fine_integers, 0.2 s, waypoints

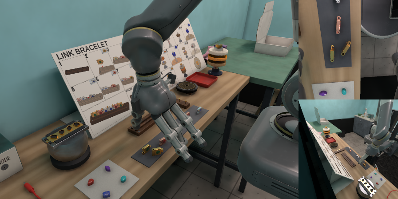R 377 178 77, -7 -14 -99, -99 9 6, 152, tips 0 -91 176, 30 125 157, 0 90 178, -30 123 159. Camera 79 600 473, 54 -69 -48, -79 -61 0
37663,17801,7716,20269,-22053,864,15230,0,-9128,17630,3034,12486,15658,0,8988,17814,-3034,12251,15901

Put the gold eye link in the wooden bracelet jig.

37736,17753,7704,20036,-22371,702,13617,0,-8028,17630,3034,12425,15638,0,7788,17814,-3034,12519,15642
